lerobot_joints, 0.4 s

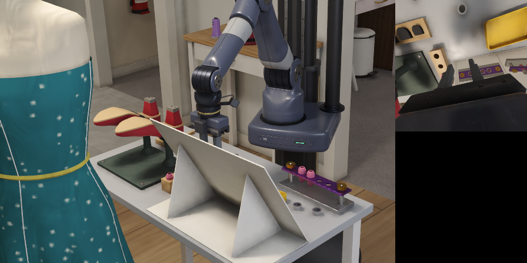R joints 11 39 77 0 64 13, 547 -92 912, 0 0 -100, 40 92 0, 38. Torso joints 455. Camera 2017 480 1663, -85 -35 -40, -36 93 -6
{"j1.pos": 10.9, "j2.pos": 39.2, "j3.pos": 77.1, "j4.pos": 0.3, "j5.pos": 63.7, "j6.pos": 12.7, "grip.pos": 34, "t1.pos": 455.0}

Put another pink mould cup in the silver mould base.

{"j1.pos": 19.6, "j2.pos": 44.6, "j3.pos": 69.8, "j4.pos": 0.0, "j5.pos": 65.6, "j6.pos": -25.0, "grip.pos": 34, "t1.pos": 455.0}
